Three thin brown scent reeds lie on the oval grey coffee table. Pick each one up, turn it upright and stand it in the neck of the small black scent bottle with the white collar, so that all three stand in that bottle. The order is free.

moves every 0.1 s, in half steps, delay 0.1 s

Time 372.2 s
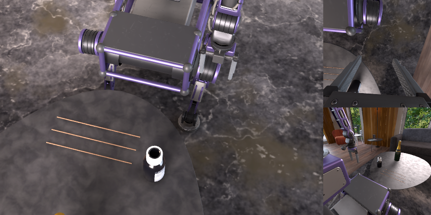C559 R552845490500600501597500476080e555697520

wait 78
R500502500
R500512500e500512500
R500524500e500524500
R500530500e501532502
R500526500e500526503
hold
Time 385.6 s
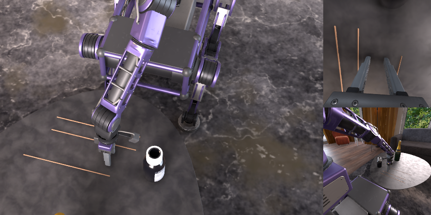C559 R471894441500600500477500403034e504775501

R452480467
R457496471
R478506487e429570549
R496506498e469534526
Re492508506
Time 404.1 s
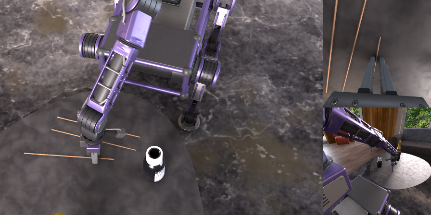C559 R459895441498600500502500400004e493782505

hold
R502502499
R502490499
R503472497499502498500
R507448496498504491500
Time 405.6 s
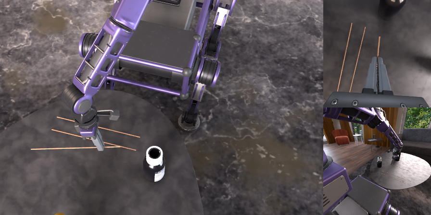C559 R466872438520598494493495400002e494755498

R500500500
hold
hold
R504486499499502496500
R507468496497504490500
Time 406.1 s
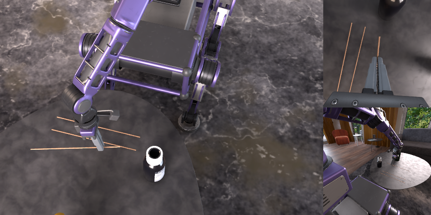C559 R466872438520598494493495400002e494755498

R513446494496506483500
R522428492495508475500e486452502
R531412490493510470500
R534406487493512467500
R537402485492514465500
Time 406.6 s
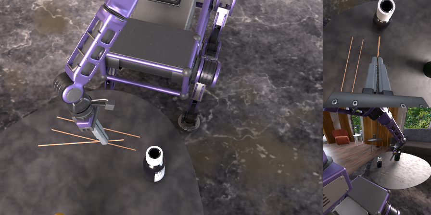C559 R471856436537592488486492401002e491743499

R540406485493512467500
R543406482492512465500
R544410481492512465500
R545412483492512465500e490460513
R547416481493512467500
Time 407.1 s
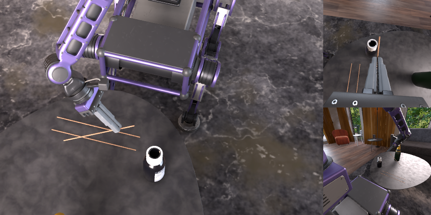C559 R482830431561575475471492405002e485727503

R546422480493512467500
R546426480492512465500
R544434481492512465500
R543440480492512465500
R541446481493512467500
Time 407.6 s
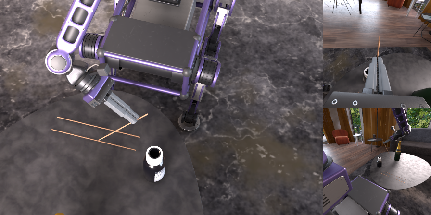C559 R495809426578550462458497409002e483719506

R539454481491512468500
R537462482491514468500
R531472484491512468500
R528480487492510472500e495516497
R519490489495508478500
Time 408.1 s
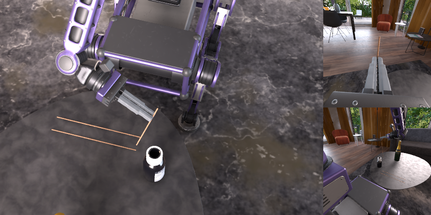C559 R505796421583522449447505415002e479718508

R515494493497506484500
R507498496498504488500
hold
R500502500
hold
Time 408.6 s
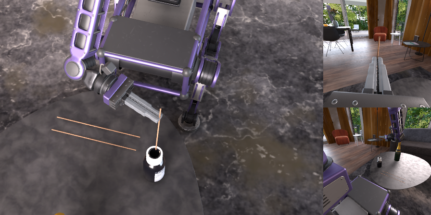C559 R508795419583509445444510418002e478722507

hold
hold
R503514500
R503526500498500501500
R504536505
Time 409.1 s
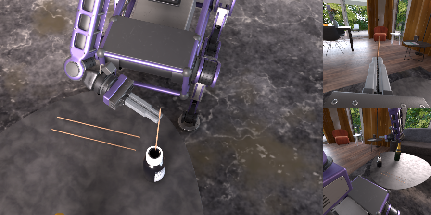C559 R508796419583509445444510418002e478722507

R504540507497500503500
R507552512495500504500
R510560515492500506500
R510570518491500505500
R506574516493500504500e502556490
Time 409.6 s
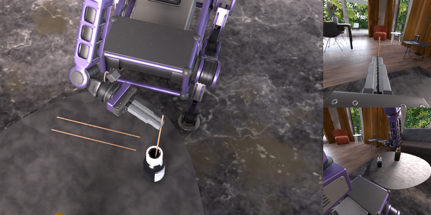C559 R510809422583509444444505417002e477731505

R502578512495500504500
R498576507
R494570505498502501500
R495558504
R497544503
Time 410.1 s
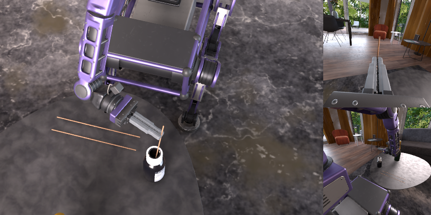C559 R510829425582509444444500417002e476748504

R498528501
R500514500
hold
hold
hold
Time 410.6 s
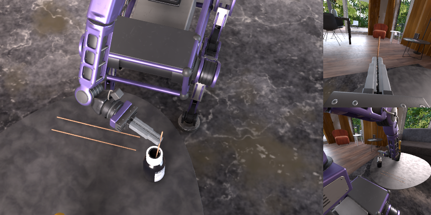C559 R510836425582509444443500418002e476755504

hold
R500500500500500500532
hold
hold
hold
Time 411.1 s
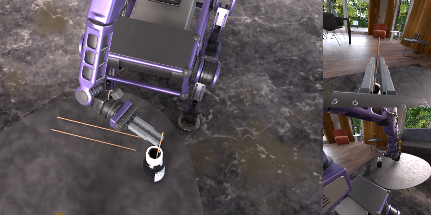C559 R510836425582509444443500418017e476755504

hold
hold
hold
hold
hold
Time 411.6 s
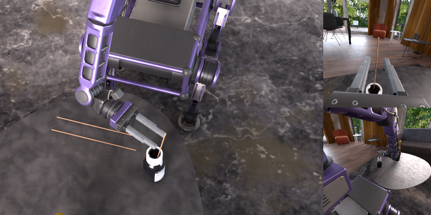C559 R510836425582509444443500418034e476755504

hold
hold
hold
hold
hold
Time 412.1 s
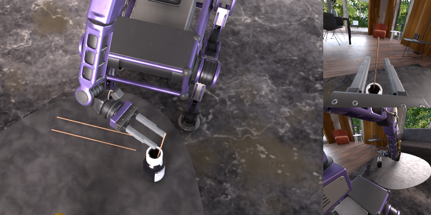C559 R510836425582509444443500418034e476755504

hold
hold
hold
hold
hold
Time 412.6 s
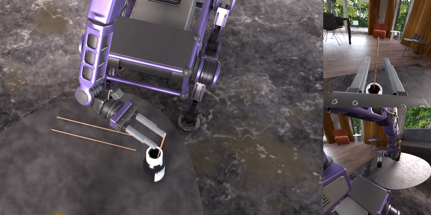C559 R510836425582509444443500418034e476755504

hold
hold
hold
hold
hold
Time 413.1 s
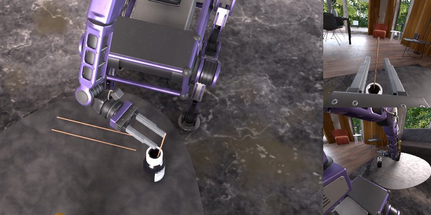C559 R510836425582509444443500418034e476755504

hold
hold
hold
hold
hold
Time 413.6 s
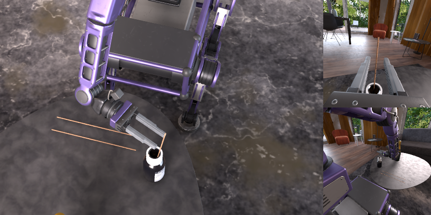C559 R510836425582509444443500418034e476755504

hold
hold
hold
hold
hold
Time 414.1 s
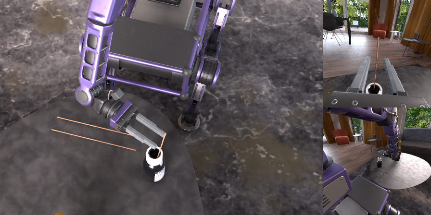C559 R510836425582509444443500418034e476755504

hold
hold
hold
hold
hold
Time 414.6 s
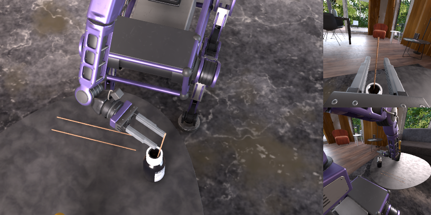C559 R510836425582509444443500418034e476755504

hold
hold
hold
hold
hold
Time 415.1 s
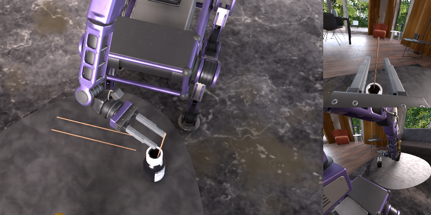C559 R510836425582509444443500418034e476755504

hold
R497504505502498506500
R495508512506498510500
R495514525509496516500
R494522536509494524500
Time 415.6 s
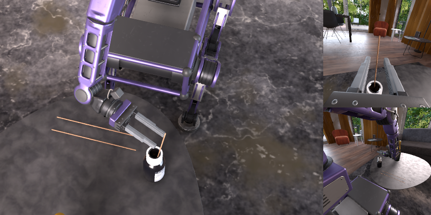C559 R509837426582514444444499417034e476753504

R493530550512494529500e522448492
R493534560514494532500
R497540568516492531500
R499542574516492531500
R503544578514492532500
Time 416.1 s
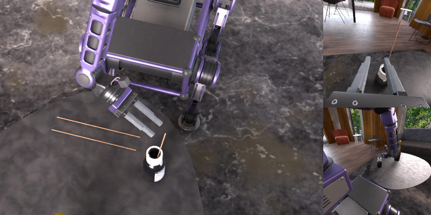C559 R508845441578541452450495414034e481739502

R504544583516494534500e543458492
R505544587516494534500e548464491
R508546590514492532500e546472493
R509548592516492531500
R509548594517492533500
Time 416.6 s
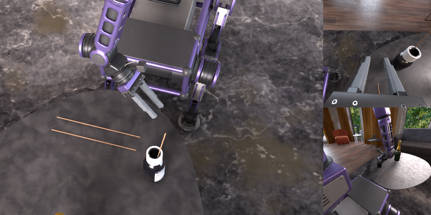C559 R509857464563569464457492410034e492729500

R509546594516494534500
R510546593514494532500e562498493
R512546595516492531500e573506491
R510544593517492533500
R509540589514494532500
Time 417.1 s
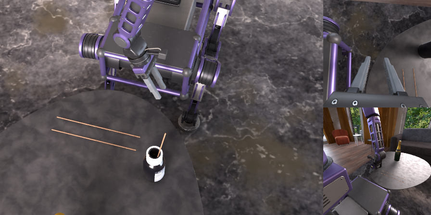C559 R512870490541589479466493406034e507728499

R507530564511496525500
R500514528
hold
hold
hold
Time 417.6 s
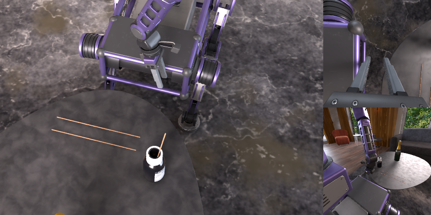C559 R512876504525596487470495405034e520731498

hold
hold
hold
hold
hold
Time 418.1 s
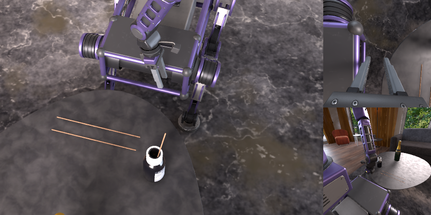C559 R513876504525596487470495405034e520731498

hold
hold
hold
hold
hold
